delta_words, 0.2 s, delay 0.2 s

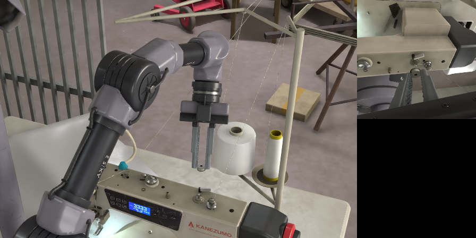R 51 879 1054, -7 84 -55, 99 0 -13, 19. Camera 1182, 0 58 81, 100 0 0

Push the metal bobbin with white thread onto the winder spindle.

R right 4 down 9 near 20 cw 18 close 19
